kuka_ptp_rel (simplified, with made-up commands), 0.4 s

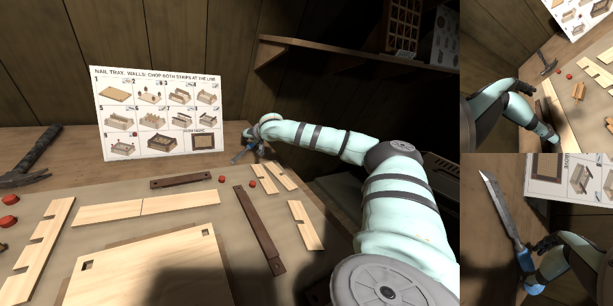R joints 70 94 -61 98 69 -56 26, 607 -502 36, 19 -57 -80, 95 31 0, 47, tips 13 10 105, 17 69 105, 3 70 105. L joints 65 98 -14 125 123 -106 84, 455 303 188, 0 0 -100, -100 0 0, 81, tips 13 10 103, 18 -89 104, 3 -90 105. Torso joints 154. Base. Head -35 25. Camera 200 -53 400, 62 -51 -59, -55 -82 14

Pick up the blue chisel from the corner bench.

R: PTP_REL {A1 2.13, A2 -0.60, A3 1.47, A4 -11.76, A5 25.29, A6 1.70, A7 -17.69}
R: GRIP(47.4)
L: PTP_REL {A1 0.04, A2 -0.05, A3 -0.04, A4 -0.03, A5 -0.01, A6 -0.05, A7 0.01}
